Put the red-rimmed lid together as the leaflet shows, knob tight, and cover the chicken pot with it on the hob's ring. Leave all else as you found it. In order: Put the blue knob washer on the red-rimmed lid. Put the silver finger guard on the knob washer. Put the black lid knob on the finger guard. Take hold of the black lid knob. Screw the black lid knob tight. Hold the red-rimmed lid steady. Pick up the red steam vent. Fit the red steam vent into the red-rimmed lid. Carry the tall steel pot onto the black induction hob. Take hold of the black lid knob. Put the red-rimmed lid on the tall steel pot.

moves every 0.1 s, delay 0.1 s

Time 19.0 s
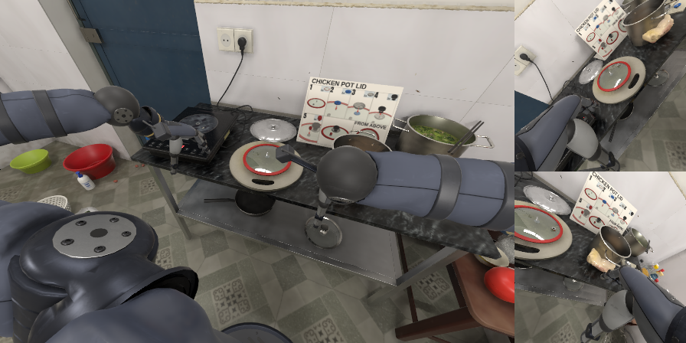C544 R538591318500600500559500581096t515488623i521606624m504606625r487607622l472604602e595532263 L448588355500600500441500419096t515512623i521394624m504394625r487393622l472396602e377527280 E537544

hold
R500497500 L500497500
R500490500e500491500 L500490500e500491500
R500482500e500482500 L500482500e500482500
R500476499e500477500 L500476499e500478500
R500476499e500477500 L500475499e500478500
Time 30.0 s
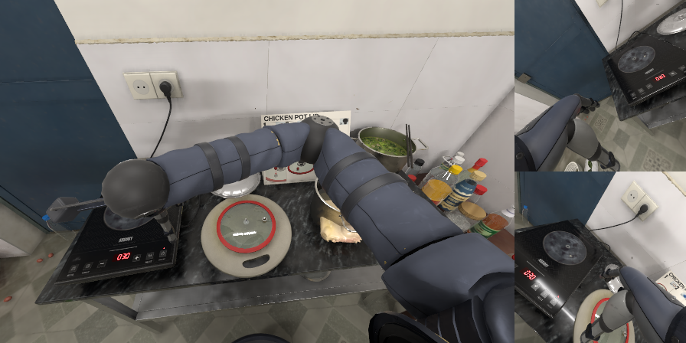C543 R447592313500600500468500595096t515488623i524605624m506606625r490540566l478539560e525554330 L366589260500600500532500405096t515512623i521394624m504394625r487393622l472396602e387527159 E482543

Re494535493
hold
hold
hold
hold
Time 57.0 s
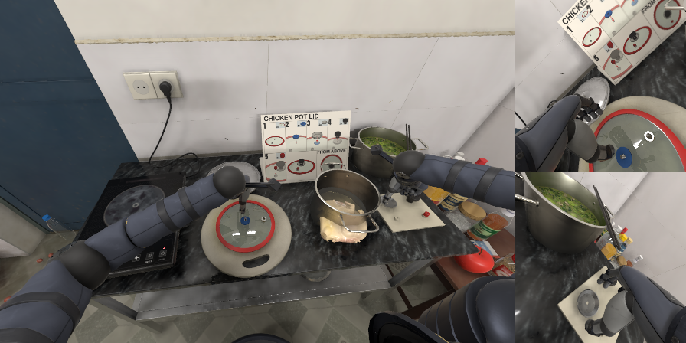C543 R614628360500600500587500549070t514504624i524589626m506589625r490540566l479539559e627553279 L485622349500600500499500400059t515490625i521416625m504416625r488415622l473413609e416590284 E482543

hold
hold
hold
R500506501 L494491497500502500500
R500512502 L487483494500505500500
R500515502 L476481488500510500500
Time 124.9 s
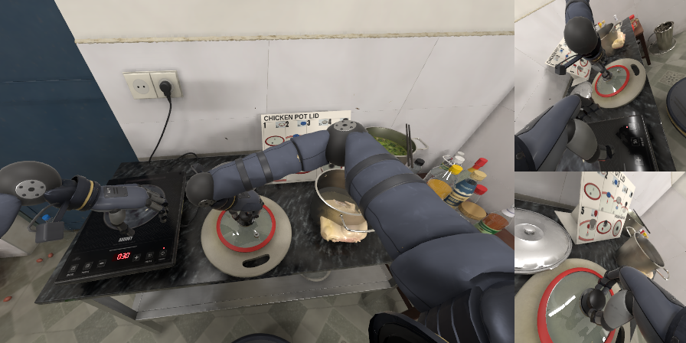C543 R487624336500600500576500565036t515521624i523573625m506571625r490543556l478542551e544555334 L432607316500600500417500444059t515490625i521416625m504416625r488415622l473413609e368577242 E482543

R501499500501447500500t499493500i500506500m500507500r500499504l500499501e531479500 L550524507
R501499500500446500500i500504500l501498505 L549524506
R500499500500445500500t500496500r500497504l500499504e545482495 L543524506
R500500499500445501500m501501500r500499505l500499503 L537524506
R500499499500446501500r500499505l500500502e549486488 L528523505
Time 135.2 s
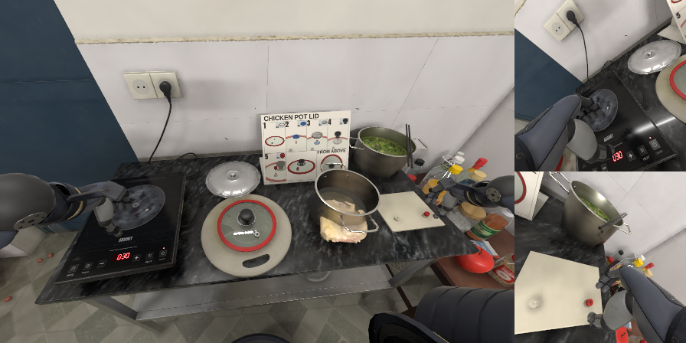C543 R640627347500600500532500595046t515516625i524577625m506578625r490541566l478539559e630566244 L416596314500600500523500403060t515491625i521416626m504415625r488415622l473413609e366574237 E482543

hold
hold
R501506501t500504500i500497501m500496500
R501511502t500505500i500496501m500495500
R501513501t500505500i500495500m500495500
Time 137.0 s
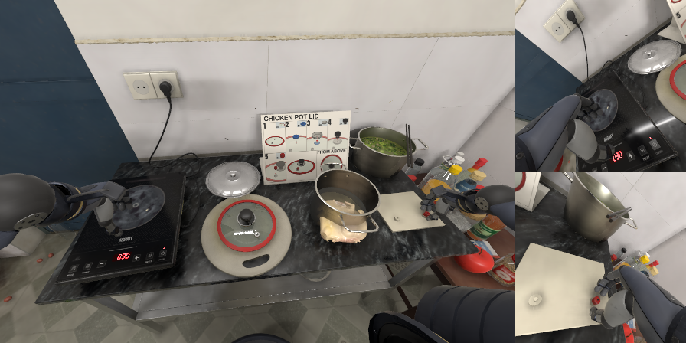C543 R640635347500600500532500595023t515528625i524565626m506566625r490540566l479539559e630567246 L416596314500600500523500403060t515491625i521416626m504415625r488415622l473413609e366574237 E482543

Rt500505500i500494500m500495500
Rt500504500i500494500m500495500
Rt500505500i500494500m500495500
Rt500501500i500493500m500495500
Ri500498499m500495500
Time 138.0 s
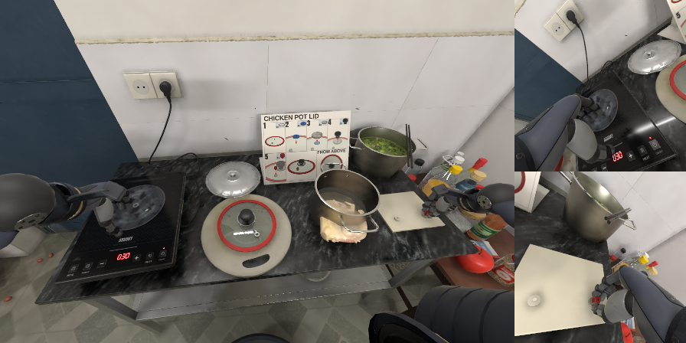C543 R640632347501600500532500595005t514536624i525556626m506556625r490540564l479540557e630567245 L416596314500600500523500403060t515491625i521416626m504415625r488415622l473413609e366574237 E482543

R500480501t503515495r500500497l500500498e500499497
R499482501l501501498
R499486500i498489496r500500497l501501498
R499492500r500500497l500501498
R500497500
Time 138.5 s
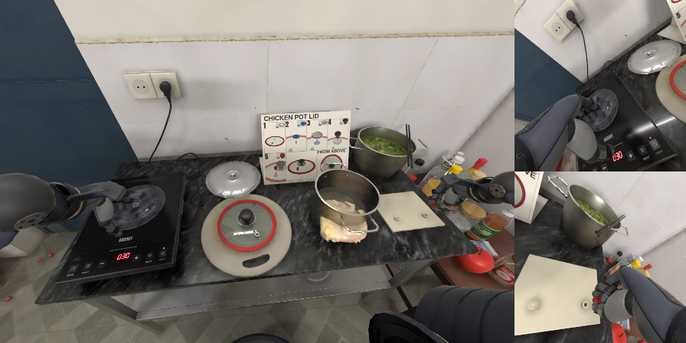C543 R640624347501600500532500595005t514536624i524556626m505556625r490540561l479540555e630567244 L416596314500600500523500403060t515491625i521416626m504415625r488415622l473413609e366574237 E482543

Rr500501497l500500498
hold
Rl500501498
R495495501
R487485504r499501499
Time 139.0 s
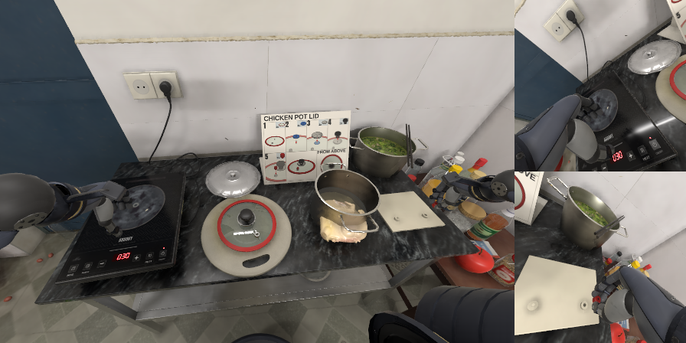C543 R640622348500600500532500595005t514536624i525556626m505556625r491541557l478542551e630567244 L416596314500600500523500403060t515491625i521416626m504415625r488415622l473413609e366574237 E482543

R476477508501501500500
R467475511500502500500
R461474513500502500500r500502499e502496515
R458473515500502500500t504517494i496488495m500493497e501497522
R456474515500502500500t504519493i496487495m500492497
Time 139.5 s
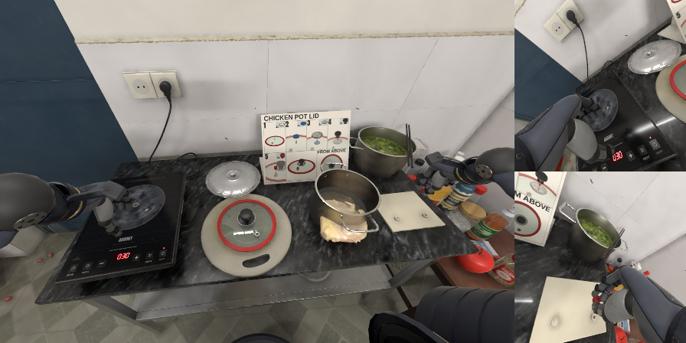C543 R625610352501600501535499594005t514536624i525556626m505556625r490542556l478542551e631564249 L416596314500600500523500403060t515491625i521416626m504415625r488415622l473413609e366574237 E482543

R454475513500502500500t504521492i496486494m500491496
R453477510500502500500m500492496
R451479507501502500500
R449483504
R447487502500502501500
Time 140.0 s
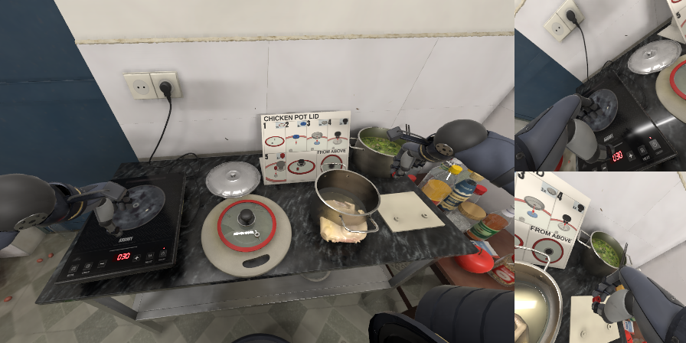C543 R596597358501600502538498592005t515536624i524556626m506555625r490543555l478542551e630558266 L416597314500600500523500403060t515491625i521416626m504415625r488415622l473413609e366574237 E482543

R446491500
R447493498500502500500
R447496496500502500500
R446499494500502500500
R446501493500502500500
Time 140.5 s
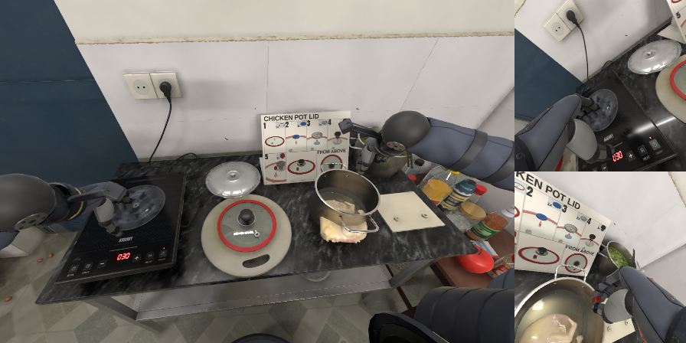C543 R567594356501600503542497591005t515536624i524556626m506555625r490543555l478542551e624550286 L416597314500600500523500403060t515491625i521416626m504415625r488415622l473413609e366574237 E482543

R447501493500502500500e473479545
R448502492500502500500e470478544
R450502490500502500500
R451506487500502500500
R451510484500502500500
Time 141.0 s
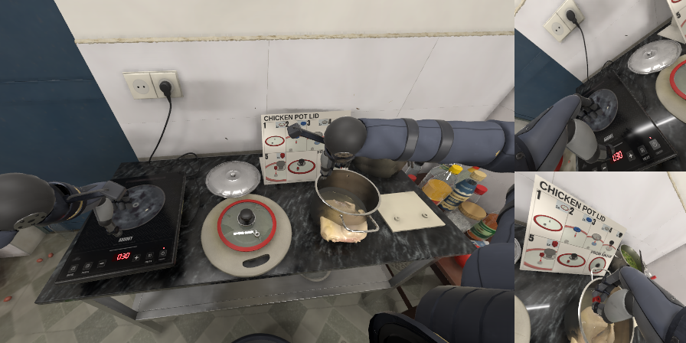C543 R540596351502600503546496589005t515536624i524556626m506555625r490543555l478542551e607541310 L416596314500600500523500403060t515491625i521416626m504415625r488415622l473413609e366574237 E482543

R451514481500502500500
R452517478e451496535
R455519476500502501500e448499531
R459521474e446497526
R462524473500502500500e443497522
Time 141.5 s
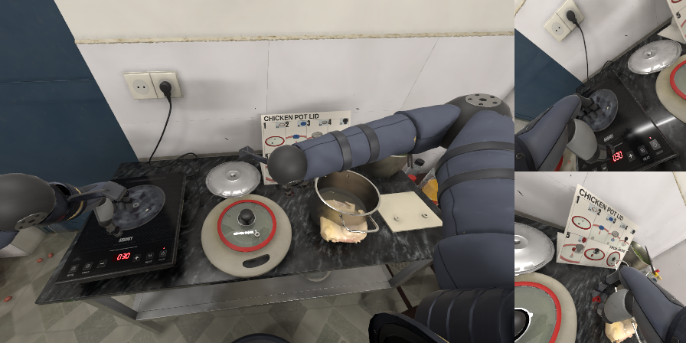C543 R515606338501600504549496587005t515536624i524556626m506555625r490543555l478542551e579539327 L416597314500600500523500403060t515491625i521416626m504415625r488415622l473413609e366574237 E482543

R463525473501502500500e440496518
R465525475501502500500e441504513
R470526479500502500500e451514509
R477527484e461520505
R484526489
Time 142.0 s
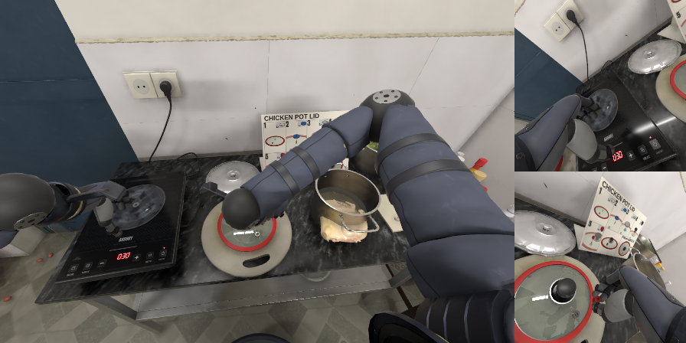C543 R499619326502600505552495585005t515536624i524556626m506555625r490543555l478542551e551543334 L416596314500600500523500403060t515491625i521416626m504415625r488415622l473413609e366574237 E482543

R491522493
R497518497500501500500
R500512499
R500506500
R500501500
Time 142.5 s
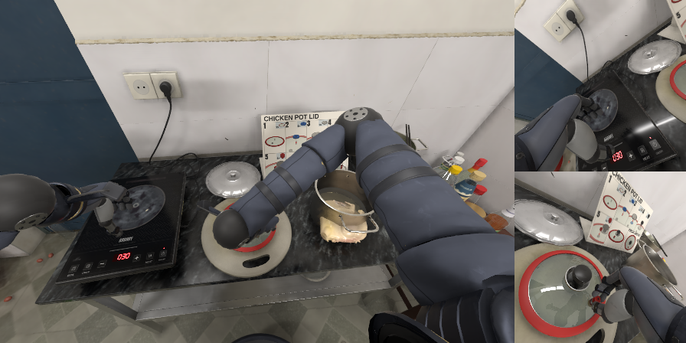C543 R496628324502600505553495585005t515536624i524556626m506555625r490543555l478542551e546550334 L416597314500600500523500403060t515491625i521416626m504415625r488415622l473413609e366574237 E482543

Rt503521492i496485494
hold
hold
R499501499
R499502499t503515495i498487495m501496498
R500503499
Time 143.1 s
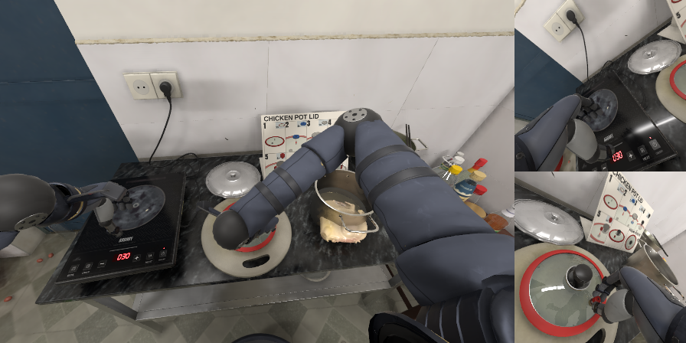C543 R496628324502600505552495585005t515536624i523557626m506555625r490543555l478542551e546550334 L416597314500600500523500403060t515491625i521416626m504415625r488415622l473413609e366574237 E482543

R500503499
R500504499t502515495
R500504500
R500504500
R500504499t503516495i497487495m499494498
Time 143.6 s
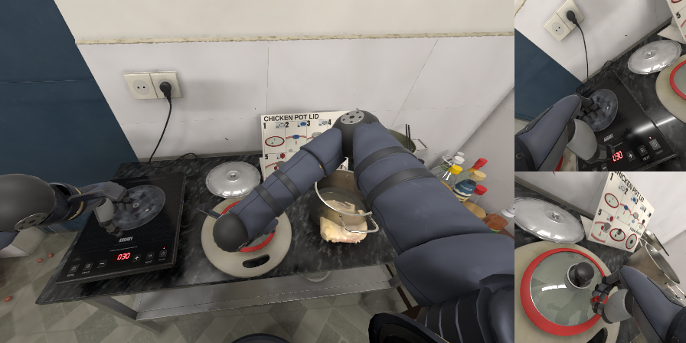C543 R496630324502600505553494585005t515536624i524556626m507556625r490543555l478542551e545551334 L416597314500600500523500403060t515491625i521416626m504415625r488415622l473413609e366574237 E482543

R500504499t503518494i496486494m499493497
Rt503520493i496484494m499492497
Rt504521492i496484493m500492496
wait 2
R500502499
R501500500
R501499500
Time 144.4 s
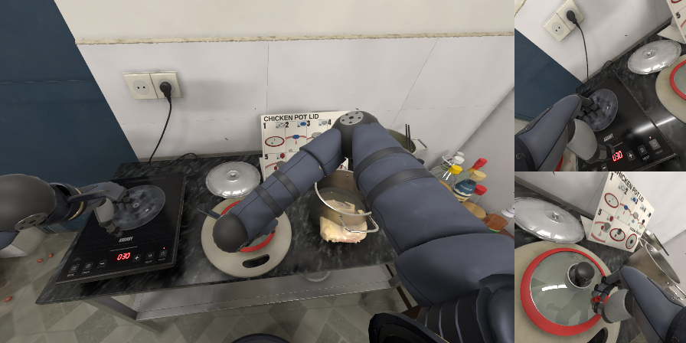C543 R496630324502600505552495585004t515536624i525555626m506556625r490543555l478542551e545551334 L416597314500600500523500403060t515491625i521416626m504415625r488415622l473413609e366574237 E482543

R500498499
R500498499
hold
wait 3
R501500500
R501501500
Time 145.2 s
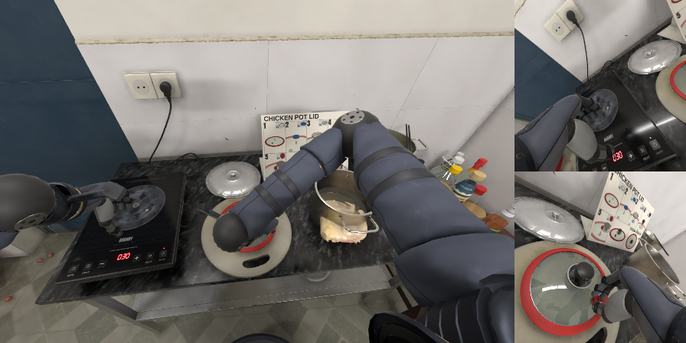C543 R496629324502600505552495585004t515536624i525555626m506556625r490543555l478542551e545551334 L416597314500600500523500403060t515491625i521416626m504415625r488415622l473413609e366574237 E482543

R501503500
R501503500
R500504500
R500505501
hold
R500505500
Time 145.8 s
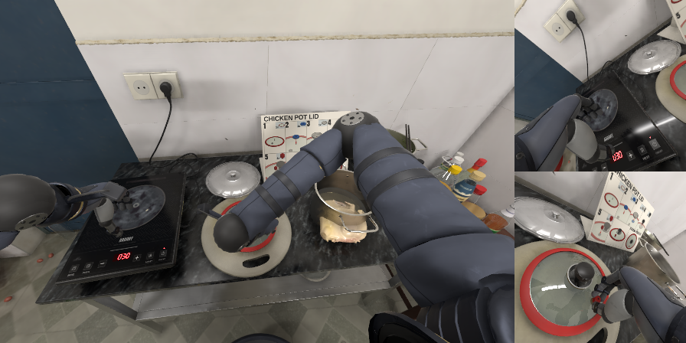C543 R496630324502600505553494585004t515536624i525555626m506556624r490543555l478542551e545552334 L416597314500600500523500403060t515491625i521416626m504415625r488415622l473413609e366574237 E482543

Rt505521492i495484493
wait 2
R500503501
R500501501e500497500
R500500501e499496500
R500499500
hold
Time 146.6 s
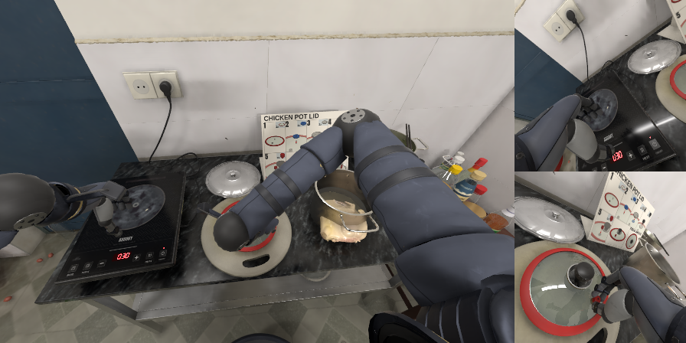C543 R496629324502600505552495585004t515536624i525555626m506556625r490543555l478542551e545550334 L416596314500600500523500403060t515491625i521416626m504415625r488415622l473413609e366574237 E482543

R500499500
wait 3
R500501500
R500502500
R500502500
Rt506521492
hold
hold
R500500500
R500498500
R500496500
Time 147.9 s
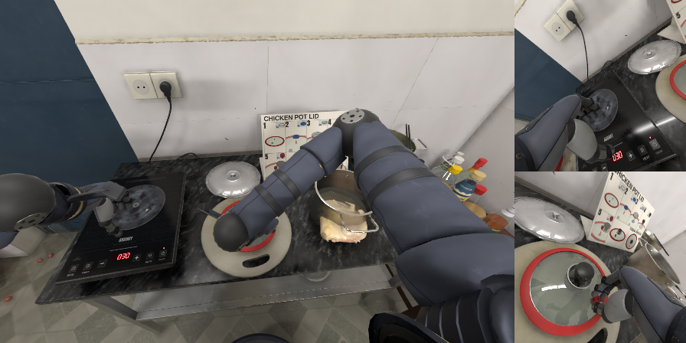C543 R496629324502600505552495585005t515536624i525555626m506556625r490543555l478542551e545550334 L416596314500600500523500403060t515491625i521416626m504415625r488415622l473413609e366574237 E482543

R500495499
hold
R500498500
hold
hold
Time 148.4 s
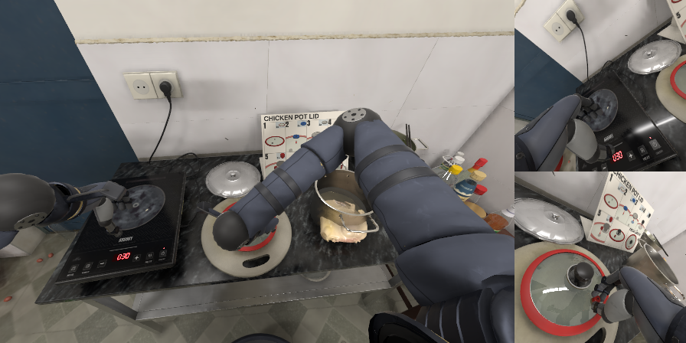C543 R496628324502600505552495585005t516536624i525555626m506556625r490543555l478542551e545550334 L416596314500600500523500403060t515491625i521416626m504415625r488415622l473413609e366574237 E482543

hold
R501503500
R501505500
R500504500
hold
Rm500493497
hold
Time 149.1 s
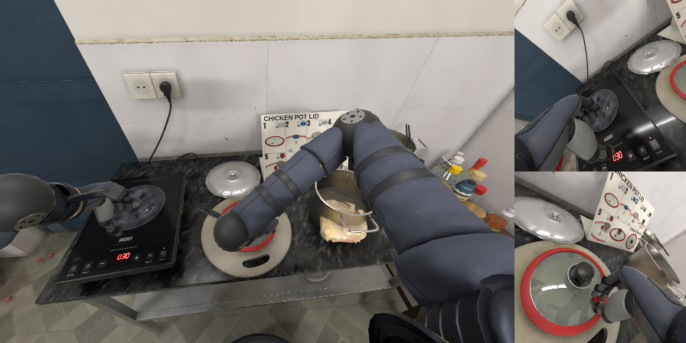C543 R496630324502600505552495585005t516536624i525555626m507556625r490543555l478542551e545551334 L416596314500600500523500403060t515491625i521416626m504415625r488415622l473413609e366574237 E482543

Rt504516494i496487495m500495498 L500500502500499500500t500497500i500504500m500504500r500504500l500505500
R500500500t501506498i498496498m500498499 L502501512500494500500t500489500i500511500m500512500r500512500l500513500
Rt500499500i500501500m500501500 L504501525500489500500i500512500m500512500r500512500l500512500
R500499500t500498500i500502500m500502500 L505501538500487501500t500489500i500512500m500512500r500512500l500510500
R501497500t500497500i500503500m500504500 L506501545500486501500t500497500i500506500m500505500r500505500
R500489500t500496500i500503500m500505500 L507501549500486500500t500497500i500504500m500504500r500503500
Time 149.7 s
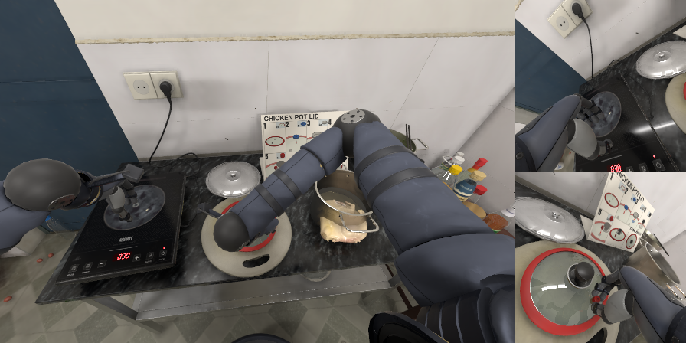C543 R496629324502600505552495585008t515534624i526558626m507557625r490543555l478542551e545551334 L417597323500600500536500407037t515480625i521428626m504428625r488428622l473426609e370576248 E482543

R500481500500499500500t500490500i499512499m500511500r500498504l500498504 L507501550500486500500t500500499m500501500r500501500
R500475499500496500500t500493500i499510499m500508500l500499503 L507501550501486501500t501494498i500504499m500502499
R500474498500493500500r500498507l501498506e508478498 L506501549501486501500t500497500i500500499m500501500e530492537
R496477500500488501500i499502500r500500504 L505501544501486500500t500496500i500502500
R491482501499484500500i499500500r500500503l500500503 L505501538501486500500t501492499i500504500m500502500
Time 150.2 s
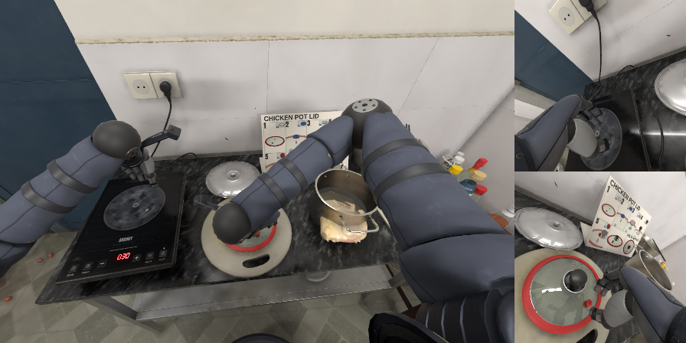C543 R496618324502600505546495589028t515525624i525569625m507568625r490541561l479540556e549541333 L420597352500600499561499421027t515475624i521433625m504432625r488431622l473429609e389574274 E482543

R487486502499482500500r500500502l500500502 L505501532501486500500t501487497i500507499m500504499
R484488504499482500500r500500502l500500502 L503501526501487501500t500502501i500497500m500499500
R484489504499482500500r500500502 L501501515501492501500
R484489504500482500500r500500502 L501500505501497500500i500494501
R484489503500482500500e507488498
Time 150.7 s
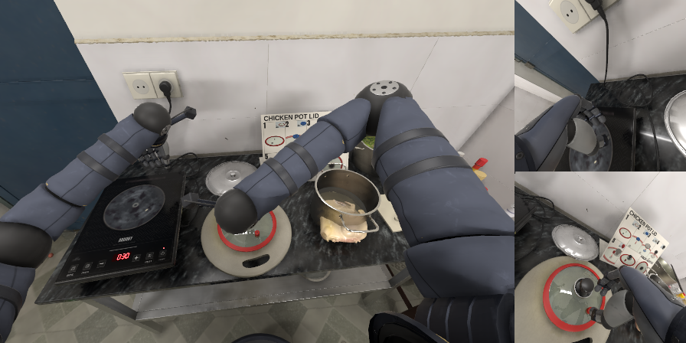C543 R488611325500600504514496599028t515525624i524569625m507568625r490541565l479539559e552535332 L422598365500600499576500435025t515473624i521432625m504432625r488431622l473429609e399572283 E482543

R484489503499482500500r500499501e507488497
R485490503499482500500e509492498
R486491504499482501500e509494497 L500500500
R486492504499482501500
R486492503500482500500
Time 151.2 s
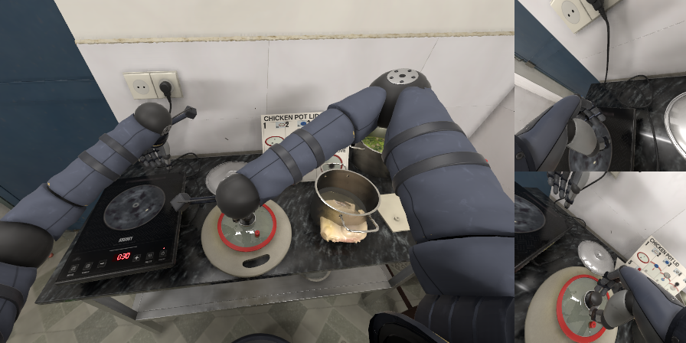C543 R481606327500600502484498599028t515525624i524569625m507568625r490540566l479539559e555531331 L422598365500600500576500435028t515474625i521431625m504431625r488431622l473429609e399572283 E482543

R487491503500482500500
R488492503499482500500
R488492503499482500500
R489493503500483500500e509495498
R490493502500483500500
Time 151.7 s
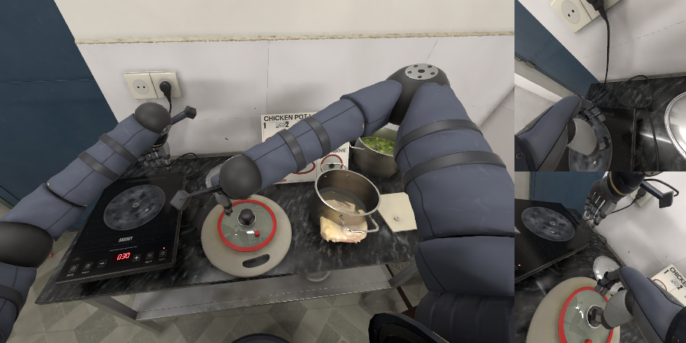C543 R473601329500600501449499586028t515525624i524569625m507568625r490540566l479539559e560529330 L422598365500600500576500435028t515474625i521431625m504431625r488431622l473429609e399572283 E482543

R491494502499482500500
R491494502499482500500
R493496501500483500500
R495497501500490501500
hold
